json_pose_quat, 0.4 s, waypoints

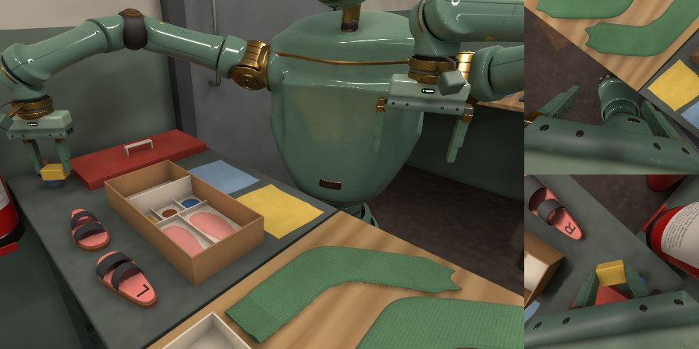R 517 -555 86, 1 0 -100, 47 -88 0, 45. L 370 161 183, 0 0 -100, 0 -100 0, 110. Base. Camera 954 105 414, -82 -32 -47, -36 93 0
{"right": {"position": [0.517, -0.555, 0.086], "rotation": [0.001, 0.971, 0.241, 0.004], "gripper": 0.045}, "left": {"position": [0.370, 0.161, 0.183], "rotation": [0.001, -1.000, -0.001, 0.001], "gripper": 0.110}, "base": [0.000, 0.000, 0.000]}

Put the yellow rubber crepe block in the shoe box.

{"right": {"position": [0.520, -0.499, 0.120], "rotation": [0.042, 0.991, 0.123, -0.007], "gripper": 0.037}, "left": {"rotation": [0.000, -1.000, -0.001, 0.000]}}
